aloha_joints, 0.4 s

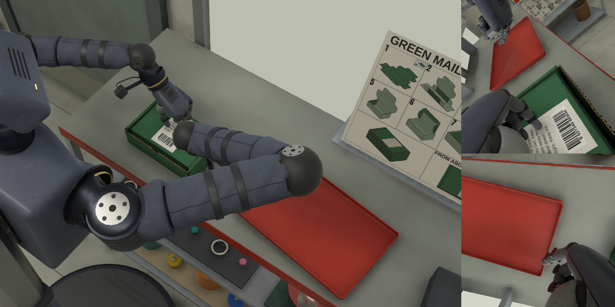R joints 102 44 -126 133 44 -91 -48, 468 -274 177, 81 -56 -20, -17 10 -98, 72, tips 15 -12 123, 15 106 123, 7 44 74, -10 40 66, -21 39 60. L joints 59 30 -73 97 82 -61 -33, 465 1 81, 0 0 -100, 3 100 0, 19, tips 16 -23 124, 15 -71 125, 6 -43 73, -10 -40 66, -21 -39 59. Torso joints 737. Base. Camera -230 -676 1370, 46 32 -83, 58 -81 1
[1.023, 0.516, -1.280, 1.695, 1.437, -1.071, -0.579, 0.20, 0.016, -0.023, 0.124, 0.015, -0.071, 0.125, 0.006, -0.043, 0.073, -0.010, -0.040, 0.066, -0.021, -0.039, 0.059, 1.784, 0.760, -2.206, 2.322, 0.766, -1.581, -0.840, 0.75, 0.015, -0.012, 0.123, 0.015, 0.106, 0.123, 0.007, 0.044, 0.074, -0.010, 0.040, 0.066, -0.021, 0.039, 0.060, 0.737, 0.000, 0.000, 0.000]

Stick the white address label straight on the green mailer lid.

[1.051, 0.463, -1.254, 1.562, 1.488, -1.097, -0.668, 0.23, 0.015, -0.021, 0.124, 0.015, -0.073, 0.126, 0.006, -0.043, 0.074, -0.010, -0.040, 0.066, -0.022, -0.039, 0.060, 1.785, 0.759, -2.205, 2.322, 0.767, -1.581, -0.841, 0.75, 0.015, -0.012, 0.124, 0.015, 0.106, 0.123, 0.007, 0.044, 0.074, -0.010, 0.040, 0.066, -0.021, 0.039, 0.060, 0.736, 0.000, 0.000, -0.001]
